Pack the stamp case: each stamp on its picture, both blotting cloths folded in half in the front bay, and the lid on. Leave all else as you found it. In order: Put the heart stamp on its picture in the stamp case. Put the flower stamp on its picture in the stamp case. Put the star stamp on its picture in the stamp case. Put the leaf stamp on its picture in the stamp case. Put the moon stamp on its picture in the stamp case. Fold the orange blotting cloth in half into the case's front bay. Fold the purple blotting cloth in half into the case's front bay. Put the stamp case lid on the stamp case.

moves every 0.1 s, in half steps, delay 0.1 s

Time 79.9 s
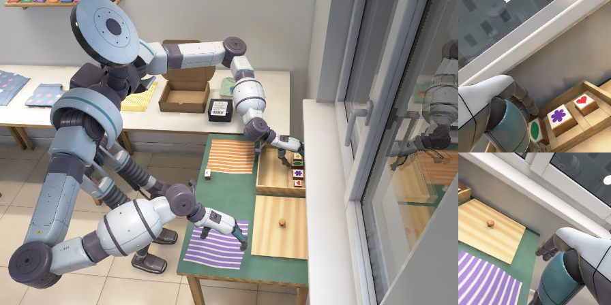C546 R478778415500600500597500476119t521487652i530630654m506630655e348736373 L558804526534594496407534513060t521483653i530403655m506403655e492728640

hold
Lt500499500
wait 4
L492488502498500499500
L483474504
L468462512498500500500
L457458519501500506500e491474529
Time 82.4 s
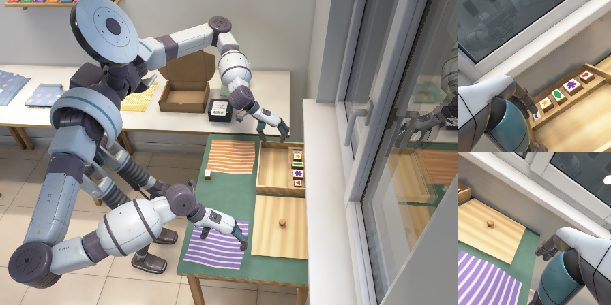C546 R478778415500600500597500476119t521487652i530630654m506630655e348735372 L534788550514599497403514518060t521482653i530402655m506402655e475717669

R502446500e498436499 L504446499500500498500e474526502
R500440502e498440500 L500442502e473516500
R500434500500500498500e498440500 L500434500500500498500e475506498
R500442500e499448502 L500440500e479496497
R500456500e497458505 L500454498500500498500e482488494
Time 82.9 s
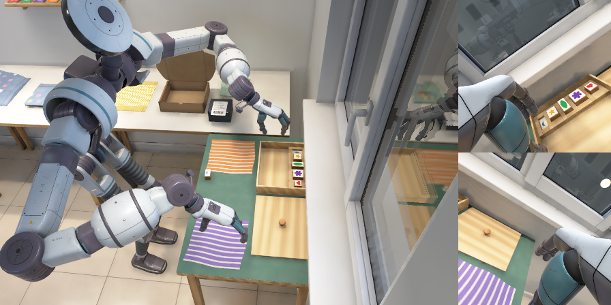C546 R478763415502600499597498476119t521487652i530630654m506630655e347719372 L534772550515599497403515518060t521482653i530402655m506402655e469720669

R502458500e497460505 L502458500e480482495
R500454500e498456507 L502454500e478482493
R500450500e496456507 L500452500e475484492
R498454500500500500500e496458507 L498456500e475484490
R498460500e496462509 L498460500e472488488
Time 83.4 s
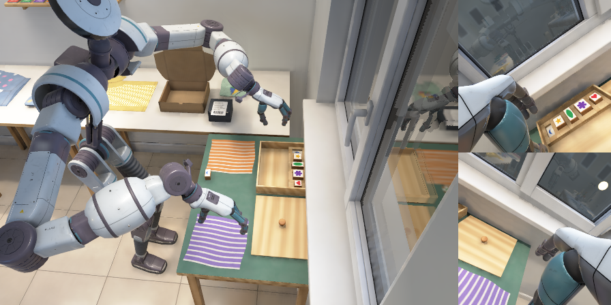C546 R478751415502600499597498476119t521487652i530630654m506630655e347708374 L535760550515599497403516518060t521482653i530402655m506402655e463715667

R498466500e496466509 L498466500e468496487
R498476500500500502500e497470511 L498478499e465504482
R498494500501500504500e497478511 L496500499500500502500e464518480
R498510500e500490506 L496514501501500504500e473530484
Le487526491
